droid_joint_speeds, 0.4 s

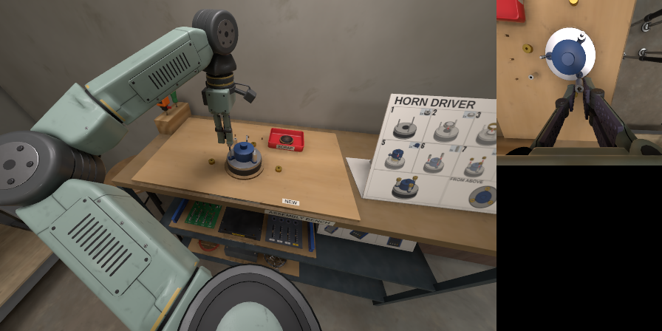R joints -65 111 65 101 64 109 53, 654 74 148, 0 0 -100, -99 13 0, 13. Torso joints 555. Base. Camera 237 1 437, 71 1 -70, 2 -100 0

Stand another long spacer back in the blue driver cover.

[-0.01, -0.03, 0.03, 0.05, 0.03, -0.04, -0.01, 0.94, 0.000, 0.000, 0.000, 0.000]
